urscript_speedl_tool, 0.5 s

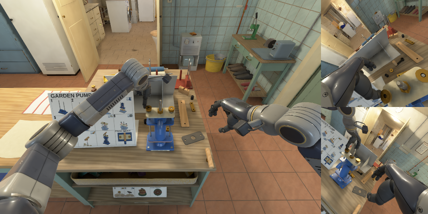R 197 386 342, -18 95 25, -26 -29 92, 46, tips 15 16 124, 24 77 126, 6 78 125, -10 40 66, -21 39 59. L -62 446 524, 0 100 0, 0 0 -100, 67, tips 9 -7 124, 24 -89 126, 7 -89 126, -10 -40 66, -21 -39 59. Base. Head 0 43. Camera 716, 0 68 73, 100 0 0

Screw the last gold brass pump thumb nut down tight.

speedl(in_tool([-0.002, -0.002, -0.001, 0.00, 0.00, 0.00]), a=5) # right
rq_move(132) # right
set_thumb([0.000, 0.000, 0.000]) # right
set_index([0.000, 0.000, 0.000]) # right
set_middle([0.000, 0.000, 0.000]) # right
set_ring([0.000, 0.000, 0.000]) # right
set_little([0.000, 0.000, 0.000]) # right
speedl(in_tool([0.031, 0.007, 0.000, 0.00, 0.00, 0.00]), a=5) # left
rq_move(83) # left
set_thumb([0.007, 0.007, 0.001]) # left
set_index([0.000, 0.000, 0.000]) # left
set_middle([0.000, 0.000, 0.000]) # left
set_ring([0.000, 0.000, 0.000]) # left
set_little([0.000, 0.000, 0.000]) # left
set_base([0.000, 0.000, -0.002])
set_head([0.00, 0.00])
